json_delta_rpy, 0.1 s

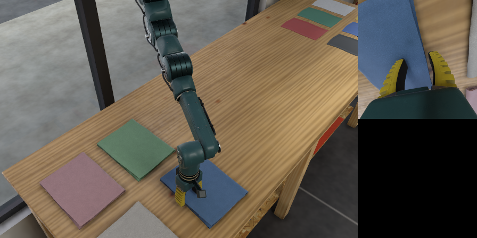R 426 -283 24, -1 1 -100, -10 -100 -1, 55. Base. Camera 843 -768 1026, -49 52 -70, 73 68 -1

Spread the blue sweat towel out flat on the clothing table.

{"arm": {"position": {"x": 0.5, "y": -0.3, "z": -5.2}, "grip": 0.59}}
